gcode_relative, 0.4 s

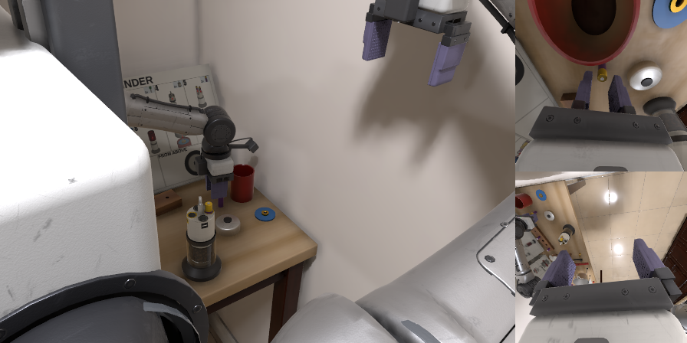R 526 39 508, 0 0 -100, 0 -100 0, 94. L 509 463 57, 0 0 -100, -24 -97 0, 29. Base. Camera 29 -279 692, 53 65 -55, 79 -61 5

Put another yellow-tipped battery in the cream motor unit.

T2 G91 G1 X-0.5 Y0.1 Z-8.6
